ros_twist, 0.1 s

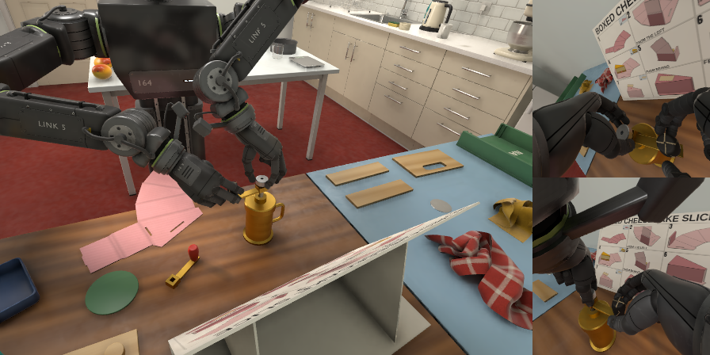R 523 69 957, -23 67 -71, 94 33 0, 23, tips 13 22 105, 20 57 105, 5 57 105, -8 34 56, -18 33 51. L 516 132 961, 0 0 -100, -56 -83 0, 22, tips 12 -21 105, 21 -54 106, 6 -57 105, -8 -34 48, -19 -34 44. Base. Camera 957 -39 1316, -74 30 -59, 33 94 7

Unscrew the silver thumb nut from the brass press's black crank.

right_twist: {linear: {x: 0.000, y: 0.000, z: 0.000}, angular: {x: 0.00, y: 0.00, z: 0.00}}
right_gripper: {position: 0.023}
right_thumb: {thumb_x: 0.000, thumb_y: 0.000, thumb_z: 0.000}
right_index: {index_x: 0.000, index_y: 0.000, index_z: 0.000}
right_middle: {middle_x: 0.000, middle_y: 0.000, middle_z: 0.000}
right_ring: {ring_x: 0.000, ring_y: 0.000, ring_z: 0.000}
right_little: {little_x: 0.000, little_y: 0.000, little_z: 0.000}
left_twist: {linear: {x: -0.007, y: -0.007, z: -0.003}, angular: {x: 0.01, y: 0.00, z: -2.06}}
left_gripper: {position: 0.035}
left_thumb: {thumb_x: 0.005, thumb_y: 0.017, thumb_z: 0.000}
left_index: {index_x: 0.000, index_y: -0.037, index_z: 0.000}
left_middle: {middle_x: 0.000, middle_y: -0.023, middle_z: 0.000}
left_ring: {ring_x: 0.000, ring_y: 0.000, ring_z: 0.020}
left_little: {little_x: 0.002, little_y: 0.001, little_z: 0.012}
cmd_vel: {linear: {x: 0.000, y: 0.000}, angular: {z: 0.00}}
